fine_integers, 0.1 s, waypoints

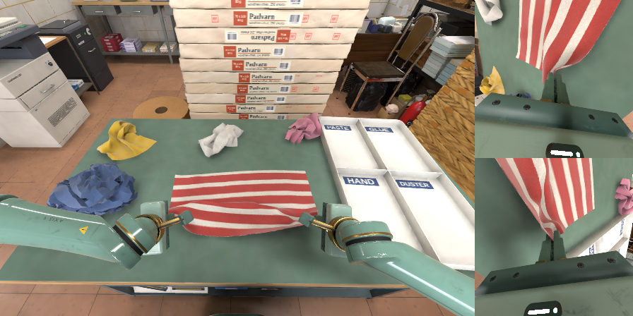R 368 -228 886, 58 -1 -82, 81 -10 57, 2. L 371 190 889, 57 0 -82, -82 -8 -57, 2. Base. Head 0 48. Camera 133 0 1406, 67 0 -74, 0 -100 0
36758,-22833,88604,19688,17857,6168,214,37080,18998,88878,-19596,18059,-6196,236,0,0,0,11,8364

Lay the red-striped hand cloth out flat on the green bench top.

34588,-22841,86825,19729,17779,6220,500,34851,18968,87077,-19630,17944,-6249,121,15,-9,0,-118,8349
